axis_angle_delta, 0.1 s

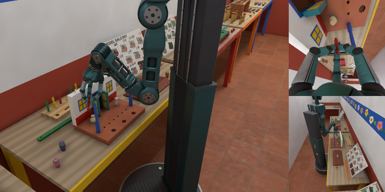R 336 -123 195, 31 11 -94, 6 99 13, 8, tips 0 -12 152, 11 6 152, -10 6 152. Base. Camera 424 821 774, -30 -79 -53, -94 35 0

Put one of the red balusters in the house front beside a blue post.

position: -2.7 0.1 -2.7; rotation: 0.12 0.47 -0.87 7.5; gripper: 0.0; thumb: 0.0 1.0 -0.5; index: -1.4 -0.8 -0.8; middle: 1.3 -0.8 -0.8
